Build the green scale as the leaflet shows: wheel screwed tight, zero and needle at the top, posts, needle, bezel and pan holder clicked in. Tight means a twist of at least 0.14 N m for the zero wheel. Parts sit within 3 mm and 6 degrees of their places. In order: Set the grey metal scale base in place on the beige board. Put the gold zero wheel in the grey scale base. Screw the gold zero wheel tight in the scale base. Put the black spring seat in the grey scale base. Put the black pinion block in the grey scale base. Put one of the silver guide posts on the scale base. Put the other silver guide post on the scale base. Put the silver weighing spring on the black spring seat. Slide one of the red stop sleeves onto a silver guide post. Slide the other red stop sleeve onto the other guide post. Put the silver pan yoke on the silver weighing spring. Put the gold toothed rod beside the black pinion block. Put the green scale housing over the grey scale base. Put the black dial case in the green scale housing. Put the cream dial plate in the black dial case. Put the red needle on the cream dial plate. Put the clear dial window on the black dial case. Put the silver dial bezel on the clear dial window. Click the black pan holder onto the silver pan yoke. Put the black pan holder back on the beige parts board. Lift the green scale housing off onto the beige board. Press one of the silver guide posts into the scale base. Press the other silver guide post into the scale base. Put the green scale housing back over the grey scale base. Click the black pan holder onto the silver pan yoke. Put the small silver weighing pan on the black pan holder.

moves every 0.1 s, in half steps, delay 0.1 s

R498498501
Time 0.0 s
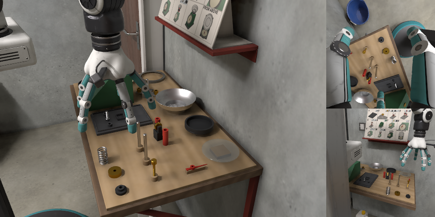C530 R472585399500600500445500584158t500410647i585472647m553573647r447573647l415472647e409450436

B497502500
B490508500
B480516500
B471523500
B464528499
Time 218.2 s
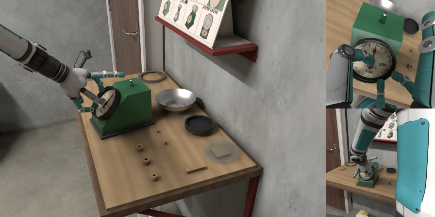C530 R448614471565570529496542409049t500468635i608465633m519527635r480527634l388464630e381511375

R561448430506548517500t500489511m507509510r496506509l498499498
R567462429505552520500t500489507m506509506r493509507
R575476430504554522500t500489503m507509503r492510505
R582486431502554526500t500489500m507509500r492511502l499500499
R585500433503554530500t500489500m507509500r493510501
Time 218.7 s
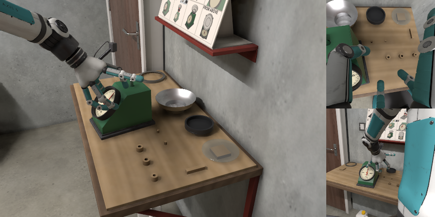C530 R466604451559581505449542425083t500450647i613463629m530541647r471540646l387463629e380510369

R588510434504552531500t500489500m507510500r493510500
R589516436504548531500t500488500m507510500r493510500
R589522441506544530500t500488500m507510500r493510500
R589528445508540530500t500489500m507509500r493509500
R590530447510538529500t500491500m505507500r494508500
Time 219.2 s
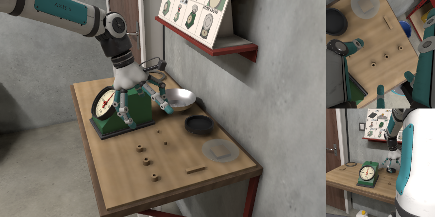C530 R489608434530595488412523459119t500432647i613463629m540555647r461555647l387463629e395513378

R591534449511534528500
R592538452513530527500
R591542459514526524500
R591546468515522522500
R592548479515516517500
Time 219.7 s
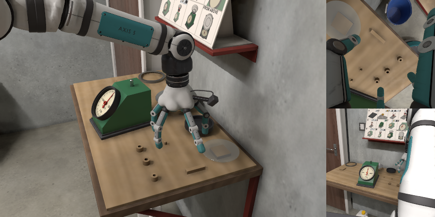C530 R513619422501600495401501488133t500425647i613463629m544560647r456561647l387463629e421525384

R592550488512510512500
R591550504507502505500
R588550519504496500500
R577548533502492495500
R565542541497488490500
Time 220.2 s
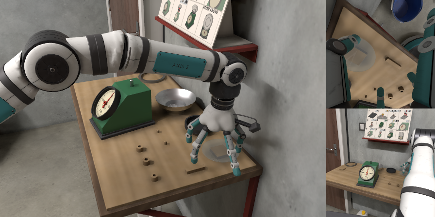C530 R538633423493600503401493492133t500425647i613463629m544560647r456561647l387463629e446550387

R548534543495488489500
R530526539495492489500
R514512524498496492500
hold
R498496501
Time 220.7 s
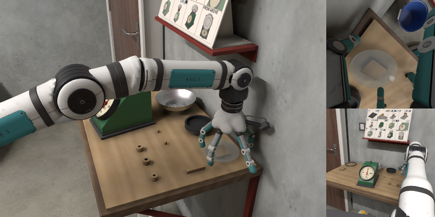C530 R548641432499600500401499484133t500425647i613463629m544560647r456561647l387463629e454570393

hold
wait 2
R495494503503500501500
R490490507505500502500
R489494510506500504500
R489502514506500504500
